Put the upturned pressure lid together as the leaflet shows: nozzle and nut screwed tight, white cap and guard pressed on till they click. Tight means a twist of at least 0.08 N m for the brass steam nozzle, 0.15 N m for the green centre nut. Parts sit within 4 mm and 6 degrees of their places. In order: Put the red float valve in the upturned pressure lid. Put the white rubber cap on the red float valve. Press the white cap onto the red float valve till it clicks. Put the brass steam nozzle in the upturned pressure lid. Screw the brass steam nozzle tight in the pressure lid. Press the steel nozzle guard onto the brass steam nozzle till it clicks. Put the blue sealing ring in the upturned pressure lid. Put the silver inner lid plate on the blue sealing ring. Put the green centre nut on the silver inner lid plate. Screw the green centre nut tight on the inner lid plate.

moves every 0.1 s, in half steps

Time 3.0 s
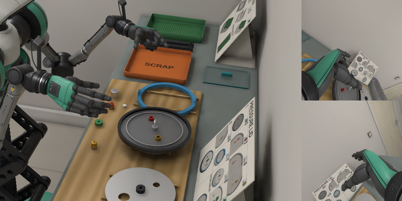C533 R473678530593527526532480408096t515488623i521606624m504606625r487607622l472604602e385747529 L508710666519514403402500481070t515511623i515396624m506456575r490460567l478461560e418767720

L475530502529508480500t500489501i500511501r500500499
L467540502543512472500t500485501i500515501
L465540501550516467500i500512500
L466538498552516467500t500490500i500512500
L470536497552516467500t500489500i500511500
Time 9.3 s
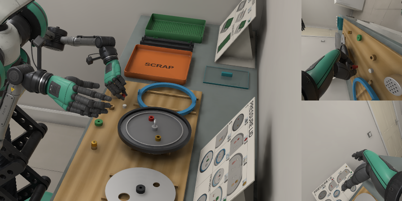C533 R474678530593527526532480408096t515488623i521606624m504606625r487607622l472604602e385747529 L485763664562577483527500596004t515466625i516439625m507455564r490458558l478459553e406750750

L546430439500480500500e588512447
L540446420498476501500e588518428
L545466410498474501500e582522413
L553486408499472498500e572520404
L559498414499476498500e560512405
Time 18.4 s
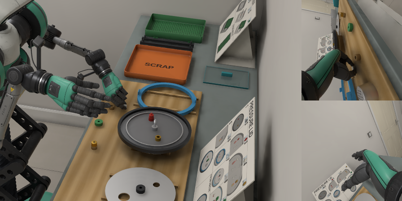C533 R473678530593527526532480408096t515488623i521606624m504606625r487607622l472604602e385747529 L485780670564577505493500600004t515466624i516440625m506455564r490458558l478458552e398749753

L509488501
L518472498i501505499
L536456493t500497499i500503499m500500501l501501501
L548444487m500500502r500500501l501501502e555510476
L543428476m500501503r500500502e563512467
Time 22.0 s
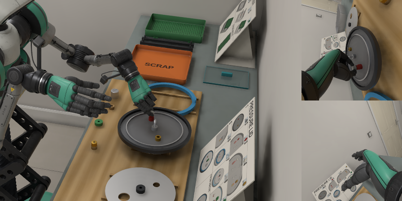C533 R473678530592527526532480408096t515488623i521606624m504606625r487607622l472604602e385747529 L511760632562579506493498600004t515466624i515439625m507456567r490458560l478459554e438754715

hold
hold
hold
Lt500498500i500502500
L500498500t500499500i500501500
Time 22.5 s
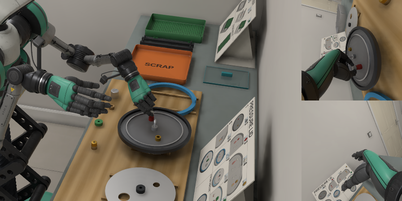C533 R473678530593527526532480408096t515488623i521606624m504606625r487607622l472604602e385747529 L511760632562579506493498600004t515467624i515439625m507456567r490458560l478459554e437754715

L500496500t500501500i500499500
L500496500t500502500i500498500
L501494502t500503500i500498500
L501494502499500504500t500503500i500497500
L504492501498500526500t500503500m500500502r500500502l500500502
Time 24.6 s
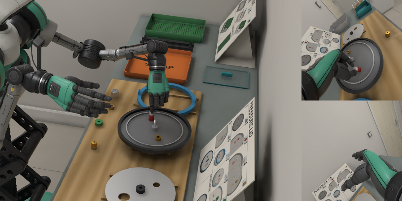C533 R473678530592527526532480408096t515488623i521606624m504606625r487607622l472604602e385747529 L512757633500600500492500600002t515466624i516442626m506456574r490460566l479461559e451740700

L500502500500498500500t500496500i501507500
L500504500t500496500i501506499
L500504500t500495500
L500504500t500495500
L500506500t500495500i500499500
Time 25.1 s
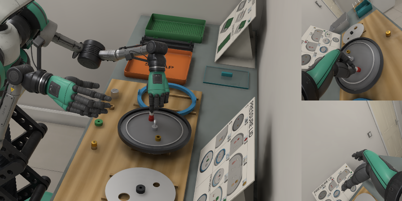C533 R473678530593527526532480408096t515488623i521606624m504606625r487607622l472604602e385747529 L513757633501600500492500600000t515460625i517448625m506456574r490460566l479461559e450740700

L500506500t500497499i500504499
L500508500t501494497i501507498m500500497r500500498l500499498
L500510500r500500497l500500497
L501512502m501500497
L501514502m501500497r500500497l500500498
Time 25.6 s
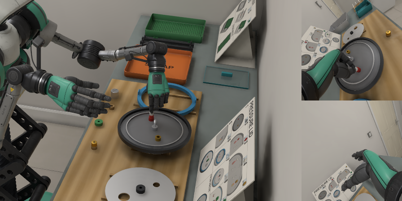C533 R473678530593527526532480408096t515488623i521606624m504606625r487607622l472604602e385747529 L512758632501600500492500600000t515459624i517448625m506456571r490460563l479461556e450740700

L501516502m500500497
Lm500500497r500499498l501499498
L499518504
L501520504r500499499l500499499
L501522504
L501500502500500500500
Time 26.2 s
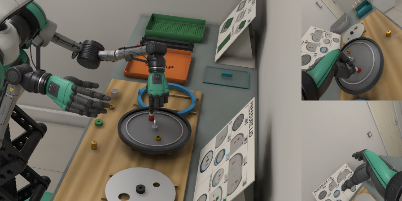C533 R473678530593527526532480408096t515488623i521606624m504606625r487607622l472604602e385747529 L512758632501600499492501600000t515460624i517449625m507456567r490459560l478459554e450741700

L501500502501500502500
hold
hold
hold
hold
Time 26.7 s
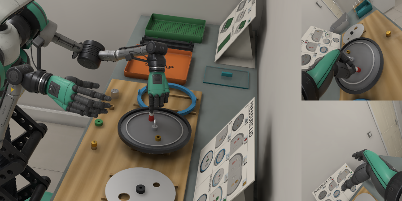C533 R473678530593527526532480408096t515488623i521606624m504606625r487607622l472604602e385747529 L512757632501600499492501600000t515460624i517449625m507456567r490459560l478459554e450741700

L501494502502500499500
L499484503
L499476503t501494498i501507497
L500472500t501492498i501508497m500500499r500500499
L500476500t501491497i501509497m500499498r500499498l501500499
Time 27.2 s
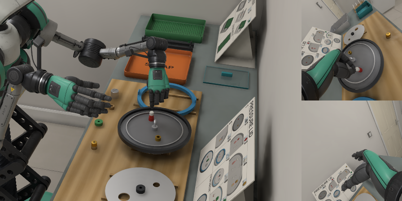C533 R473678530593527526532480408096t515488623i521606624m504606625r487607622l472604602e385747529 L513753633501600500492500600000t515460624i517449625m507456567r490459560l478459554e451739700

L500482500t501490496i501509496m500499498r500499498l500499498
L500490500t501489496i502511496m500499498r500499498l500499498
Lm500500498r500499498l500499498
Lm500500498r500499498
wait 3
Ri501500500r500492501l500499501
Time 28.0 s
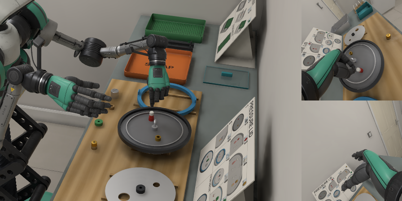C533 R473678530592527526532480408096t515488623i521606624m504606625r487607622l472604602e385747529 L513751633501600500492500600000t514459624i517450625m507455563r490457556l478458551e452738700

Ri502500500m501500500r500462496l502480507
Rm502500500r502438471l505448498
Ri502500500r503449450l507439471
Rr503477453l505462452
Rl502489465
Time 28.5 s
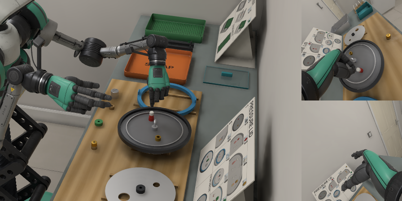C533 R473678530593527526532480408096t515488623i524605624m506606625r490540575l479538576e385747529 L513751633501600500492500600000t514459624i517450625m507455563r490457556l478458551e452738700

Rr500500492l500501484
Rl501500497
R511506501495496504500t500505501i500491501m500494500r500500499l500500497 L497486505499500498500t503483493i503517492
R533520504485488513500t500511501i500486501m500489500 L495464512500502494500t504474488i505525486
R540538519476478522500t500512501i500487500m500488500 L488452533502502487500i505525486
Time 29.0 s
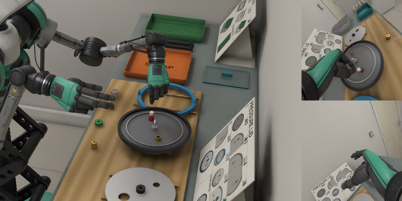C533 R477680531590533529537477410089t515494624i524596626m506600625r490540566l479539560e385746528 L512747634503600500492500600000t514459624i517451625m507455563r490457556l478458551e452737701

R527556540467472529500t500513500i500489500m500488500 L478458564502500480500t504474488
R512568559462468533500t500512500i500488500m500488500 L468470586500502475500t505474488
R503572568461464535500t500513500i500488500m500488500 L466478597501502470500
R499570570462462533500t500512500i500488500m500488500 L464484599503502470500
R498572566463458529500t500511500i500488500m501488500 L466486597503504470500
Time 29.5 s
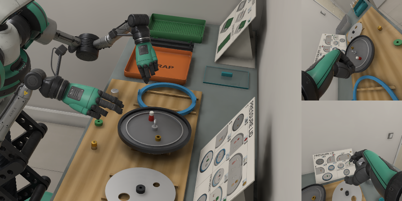C533 R480699546565567535570466437050t515514624i524576625m506580625r490540566l478539559e380741524 L505739656528596501494500600000t512459623i517451625m507455563r490457556l478458551e444743721

R497572564462454527500t500510500i500495500m501488500 L466486597503504470500
R496570566462454527500t500509500i500495500m500495500 L466486599502502468500
R493570569464452524500t500503500m500496500 L466486599503502470500
R491572572467450521500i500499500m500499500 L466486597502502472500
R489572573468448519500t500504499i499497499m500495499r500500499 L469488587501502477500e423514548
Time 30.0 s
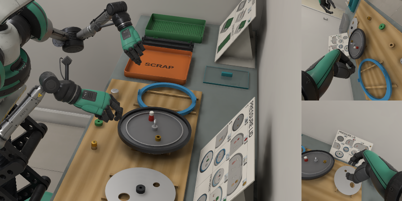C533 R477720565532590529595472485030t515524624i524568626m507569625r490540566l478539559e380736522 L497734682555584501497500600000t512459623i517451625m507455563r490457556l478458551e423747744

R486574574469446516500t500502500i499500500m500499500r499500500 L474490576503502482500e436516529
R482576575471444515500t500504499i500498499m500498499 L481494560503500489500
R479578578473444513500t500499500i500501500m500501500 L487496544502500493500
R475582579476442510500t500499500 L492498528501500496500
R472584582480442509500i500501501r501500500 L498498513
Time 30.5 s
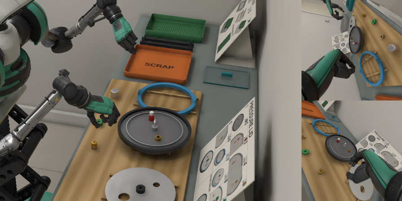C533 R471742585508599512590487541026t515526624i523567625m506567625r489540566l478539559e387739525 L492732696564577501498500600000t512459623i517451625m507455563r490457556l478458551e411750748

R470582577483446507500
R469576569485452507500
R471568555489462504500 L498500501
R473562542492474502500 L498500501
R479552528496484501500
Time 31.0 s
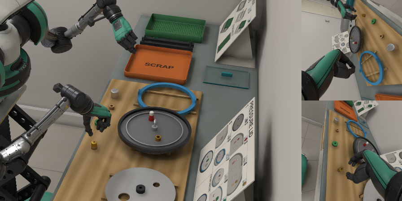C533 R463763602501600501567499574027t515526624i523568626m506568625r491540566l478539559e391746531 L492732696564577502498499600000t512459623i517451625m507455563r490457556l478458551e411750748

R488540510
R496524501
R499512498
R500502500500500500500
hold
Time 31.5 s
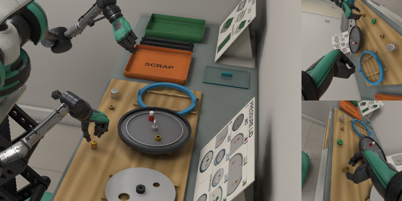C533 R462769603500600500565500576027t515526624i523568626m506568625r491540566l478539559e389747531 L492732696564577502498499600000t512459623i517451625m507455563r490457556l478458551e411750748

hold
hold
R504514501
R506528500
R503530501
R502522499
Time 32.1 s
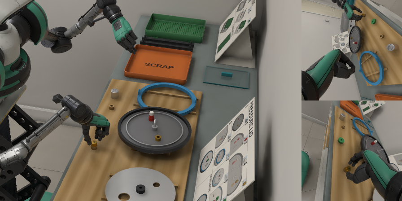C533 R463773604500600500565500576027t515526624i523568626m506568625r491540566l478539559e388748531 L492732696564577502498499600000t512459623i517451625m507455563r490457556l478458551e411750748

R500516500
R500512500
R500506500
hold
hold
Rt500502501i500496500m500498501
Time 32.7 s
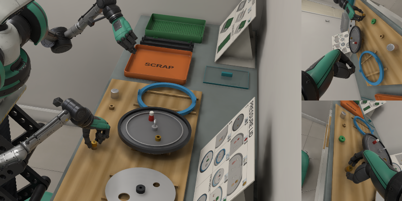C533 R463776604500600500565500576027t515526624i523568626m506568625r491540566l478539559e387749532 L492732696564577502498499600000t512459623i517451625m507455563r490457556l478458551e411750748

Rt500504501i500494500m500496501
Rt500505500i500494500m500495500
Rt500506500i500494500m500494500
Rt500506500i500494500m500494500
Rt500500499i500499500m500494500
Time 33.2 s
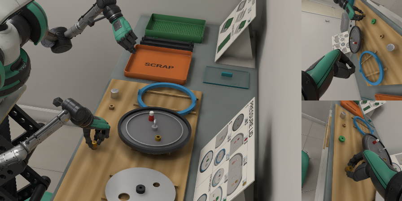C533 R463776604501600500565500576015t515530625i524561626m507561626r491540566l478539559e387749532 L492732696564577502498499600000t512459623i517451625m507455563r490457556l478458551e411750748

Rt500504499i500496499m500498499
Rt501510497i499494498m500497498r500500499l501501499
Rt501513497i499493498m499496498r500500497l501500497
Rm499496498l501500497
Rr500500497
Rr500500497l501500497
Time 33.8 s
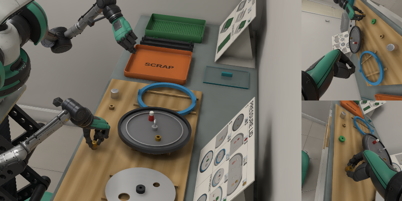C533 R463776604500600500565500576013t515531625i524560626m506560626r491540563l479539556e387749532 L492732696564577502498499600000t512459623i517451625m507455563r490457556l478458551e411750748

hold
R500498500i498493498r500500497l500500498
R500484500
R502468499r499501497l500501498
R511450501500496500500
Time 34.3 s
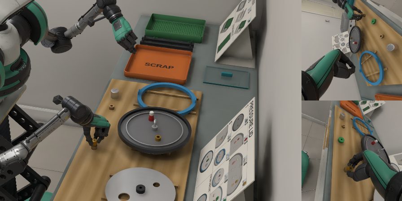C533 R463773604500600500565500576013t515531625i524560626m506560625r491540559l479539553e388748531 L492732696564577502498499600000t512459623i517451625m507455563r490457556l478458551e411750748

R523434501500492500500
R542426499500486500500t501512497i499492497m500495498r500501499l500501499
R556426497500482500500
R573440498500478500500t501513496r500501499
R586458500500474500500t502514495i498492497r500501499l500501499
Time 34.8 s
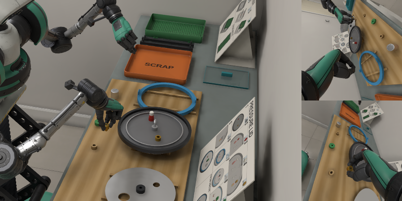C533 R476755603501600501554499584013t515531625i524559626m506560625r490541557l479541551e405743537 L492732696564577502498499600000t512459623i517451625m507455563r490457556l478458551e411750748

R594476499500474500500t502515495m500494497
R598488498500474500500t502514496r499502499
R600496498500474500500
R600498498500476500500
R594500498499480498500
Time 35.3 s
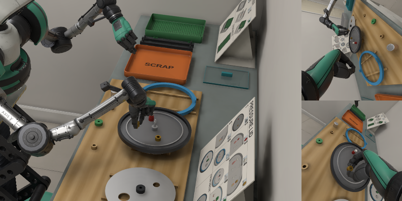C533 R502752603499600501532499595013t515532624i524559626m506559625r490543556l478542551e425733552 L492732696564577502498499600000t512459623i517451625m507455563r490457556l478458551e411750748

R585502498499482498500
R570510497499486498500
R552518498499490496500
R529524497
R510522499
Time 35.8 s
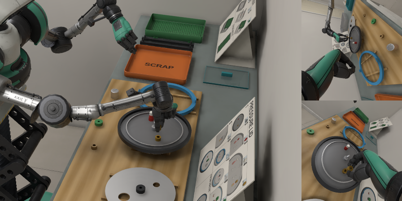C533 R519756603500600501520499598013t515532624i524559626m506559625r489543556l478542551e436720568 L492732696564577502498499600000t512459623i517451625m507455563r490457556l478458551e411750748

R501514497
R499506498
hold
R500502500500500500500
hold
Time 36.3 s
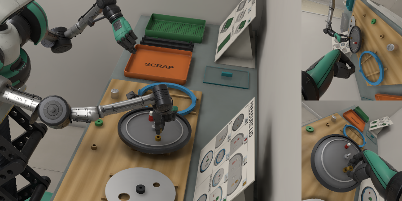C533 R519758602501600501520499598013t515532624i524559626m506559625r489543556l478542551e436721568 L492732696564577502498499600000t512459623i517451625m507455563r490457556l478458551e411750748

hold
hold
R500500500
R499504503
R499506503
R500508500
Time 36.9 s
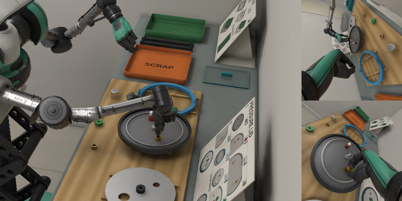C533 R519759603501600501520499598013t515532624i524559626m506559625r489543556l478542551e436721568 L492732696564577502498499600000t512459623i517451625m507455563r490457556l478458551e411750748

R500508500
R498508501
R498508501
R500508500
R500506500
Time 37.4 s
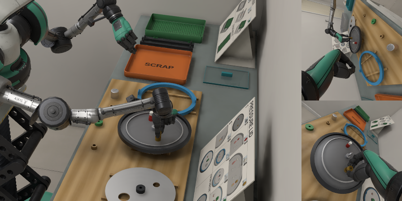C533 R519762603501600501520499598013t515532624i524559626m506559625r489543556l478542551e436722568 L492732696564577502498499600000t512459623i517451625m507455563r490457556l478458551e411750748

R500506500
R500506500
hold
hold
hold
R500502500503512501500t501516495i498491497m500495498
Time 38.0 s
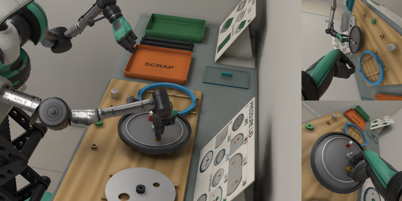C533 R519762603500600501521499598013t515531625i524559626m506559625r489543556l478542551e436723569 L492732696564577502498499600000t512459623i517451625m507455563r490457556l478458551e411750748

R500502500503528501500
R500502500502556499500
R500502500500582500500
R500504500500596500500
R500504500500602500500
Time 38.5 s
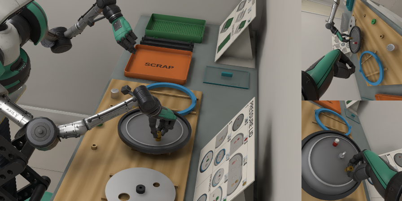C533 R519762602500600501577499564013t514532624i523559626m506560625r489543556l478542551e427734558 L492732696564577502498500600000t512459623i517451625m507455563r490457556l478458551e411750748

R500502500502606499500e478522478
R500504500499606498500
R500502500499606498500
R500502500500606500500
R500502500500606500500
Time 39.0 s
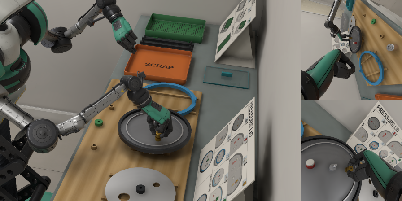C533 R519762602500600503596501473013t514532624i523559626m506560625r489543556l478542551e427738560 L492732696564577502498499600000t512459623i517451625m507455563r490457556l478458551e411750748

R500502500498608501500
R500502500498608501500t504516495m500494498
R500502500498606501500e536460593
R500502500498596501500e533442584
R501504502498584501500e529428577
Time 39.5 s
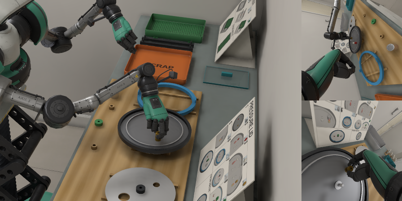C533 R519763603500600502535502406012t514532624i523559626m506560625r489543556l478542551e436730582 L492732696564577502498499600000t512459623i517451625m507455563r490457556l478458551e411750748

R500504500498572501500e522424575
R500502500498544501500
hold
R500502500500504500500
hold
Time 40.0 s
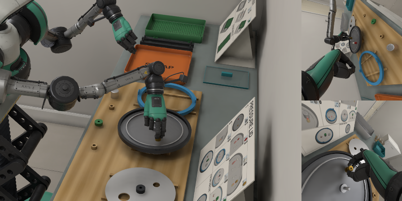C533 R518763603500600501508501400013t514532624i523559626m506560625r489543556l478542551e438719593 L492732696564577502498499600000t512459623i517451625m507455563r490457556l478458551e411750748

hold
R500502500501496502500t503512497i499493498m500495498
R500504500501494502500t501504499i500498499m500498499
R500504500500492500500t500499500i500501500m500501500e500504479
R500502500500484500500t500499500e499504463
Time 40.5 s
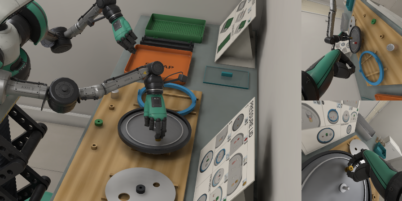C533 R518763603500600501513501401015t514531624i524561626m506561625r489543556l478542551e438720591 L492732696564577502498500600000t512459623i517451625m507455563r490457556l478458551e411750748

R501502497500454500500t500498500i499501500m500502500e497514423
R499502498501424502500t500498500i500502500m500503500
R496502499501406502500t500496500i500504500m500504500
R497500499503398501500m500503500e467520391
R497500499503394501500t500499500i500503500r500498504l500498504
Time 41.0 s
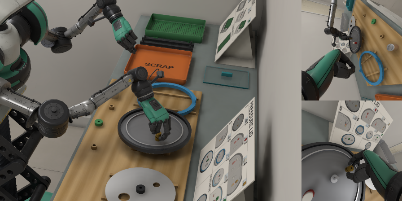C533 R519763603499600502579501439024t514526625i524565626m506566625r490543556l478542551e434725566 L492732696564577502498500600000t512459623i517451625m507455563r490457556l478458551e411750748

R497498499502394499500t501501500r500499503l500499503
R498498501502394499500r500498506l501498505
R500496500502392499500r500500504l501499503
R501498497502394499500r500500504
R503498497502398499500r500500502l500500502
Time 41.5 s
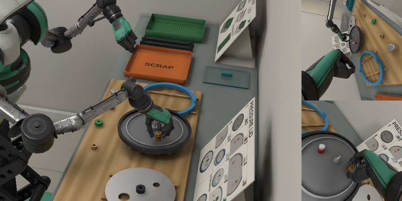C533 R518763602499600501595500532023t515527624i524566626m506566625r490541563l479539556e426727549 L492732696564577502498500600000t512459623i517451625m507455563r490457556l478458551e411750748

R503498497502398499500r500500502
R504496499502398499500r500500502l500500502
R504494499504402499500
R503496501504410499500r500499501l501500501
R501498502502420499500l501500501
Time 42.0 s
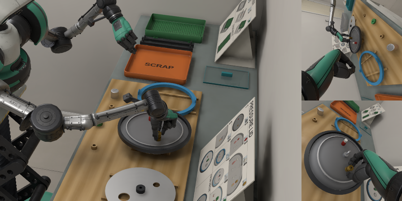C533 R519763602500600502536498593023t515527624i524566626m506566625r490541566l479539559e432724558 L492732696564577502498499600000t512459623i517451625m507455563r490457556l478458551e411750748

R501498502500450500500
R500498500500480500500
R499500498
hold
Rt500503500i500496500m500497500
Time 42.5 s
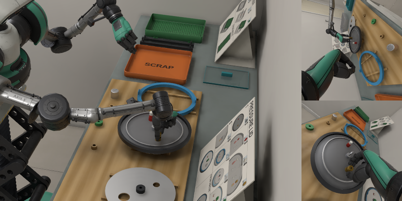C533 R519763602500600502521498598023t515528624i524566626m506566625r490540566l479539559e436719566 L492732696564577502498499600000t512459623i517451625m507455563r490457556l478458551e411750748

R500500500497504499500t500506500i500493500m500495500
R500500500497508499500i500493500m500495500e495500483
R500500500499510498500t500501500i500493500m500495500
R500500500500518500500i500498499m500495500
R499502498500546500500m500497500
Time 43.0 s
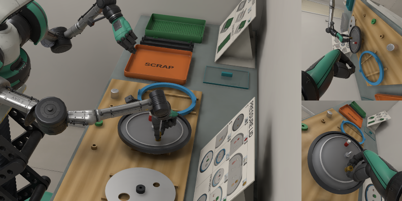C533 R519763602501600501533499594015t515529625i524560626m506559626r490540566l479539559e434720562 L492732696564577502498500600000t512459623i517451625m507455563r490457556l478458551e411750748

R499502498500578500500t501508498i499494498m500498498
R497500499502594499500t502514496i498491498m500496497r500500497l500500498
R497500499501598497500t502518495i498489497m500494497e466524454
R498500501501600497500t503516495r500500497l501500497
R500498500501602497500i498489496m499493497r500500497
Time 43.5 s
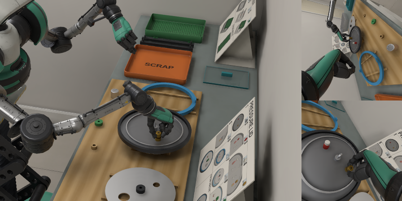C533 R519762602501600502594499535012t514532624i525559626m507560625r490540562l479539557e425727548 L492732696564577502498500600000t512459623i517451625m507455563r490457556l478458551e411750748

R500498500500602500500l501501498
R500498500500604500500r500500497l500500498
R500498500500606500500
R501498502500608500500r500501497l500500498e538488574
R501498502498608501500
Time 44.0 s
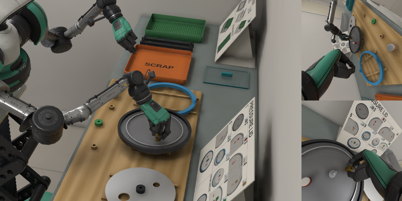C533 R519763602501600503581501442012t513531624i525558626m505558625r490541558l479540553e431727559 L492732696564577502498499600000t512459623i517451625m507455563r490457556l478458551e411750748

R501498502498606501500t505516496i497490497r500501498l500501498e538478601
R501498502498600501500
R501498502498588501500
R499500503498578501500t506516495r500501499l500501499e518450601
R498498501498554501500
